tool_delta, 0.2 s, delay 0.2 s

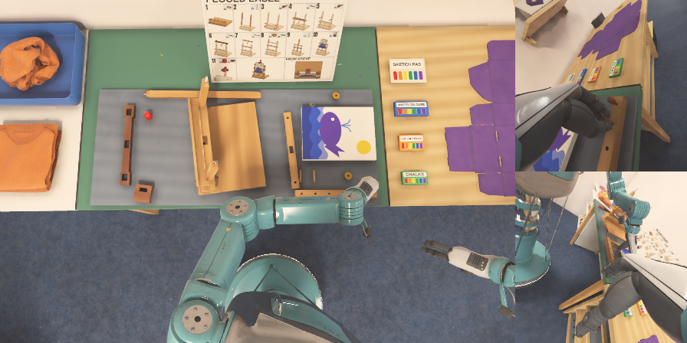R 532 1014 -68, 0 100 0, -86 0 51, 96, tips 15 -12 123, 21 106 124, 4 106 125. L 321 1089 128, 0 100 0, -70 0 -71, 5, tips 16 -37 124, 24 -57 125, 6 -57 125. Base. Camera 1154, 0 98 18, 100 0 0

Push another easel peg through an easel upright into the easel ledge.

R500500500 L499501476500501500495t501489496i498506498m500504498 B500500500
